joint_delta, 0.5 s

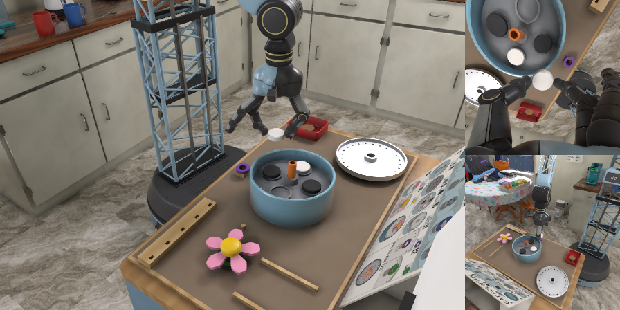R joints 59 72 46 96 109 -47 -4, 670 -301 162, 0 0 -100, -89 -46 0, 40, tips 0 -32 176, 30 113 166, 0 31 178, -30 114 166. Torso joints 783. Camera 1179 -950 666, -59 57 -58, 71 70 -4

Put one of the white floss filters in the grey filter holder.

R497530514397539459437485t500502499i500500500m500496500r500505496
